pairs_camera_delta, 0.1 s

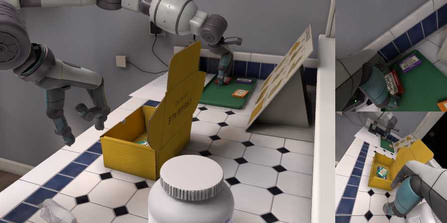R -167 35 680, 7 89 46, 70 -37 61, 31, tips 21 22 154, 22 93 154, 9 54 93. L 238 -143 1422, 1 91 41, -40 38 -83, 50, tips 21 -12 153, 21 -111 155, 9 -54 93. Base. Camera 474, 0 -91 -41

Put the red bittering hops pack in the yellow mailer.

R: position x=+1 y=+0 z=+0 thumb thumb_x=+0 thumb_y=+0 thumb_z=+0 index index_x=+0 index_y=+0 index_z=+0 middle middle_x=+0 middle_y=+0 middle_z=+0 | L: position x=+0 y=-6 z=-1 rotation rx=+0.5 ry=+0.0 rz=-0.1 grip=-5 thumb thumb_x=+0 thumb_y=-5 thumb_z=+0 index index_x=+0 index_y=+0 index_z=+0 middle middle_x=+0 middle_y=+0 middle_z=+0 | base forward=+0 left=+0 turn_left=+0.0
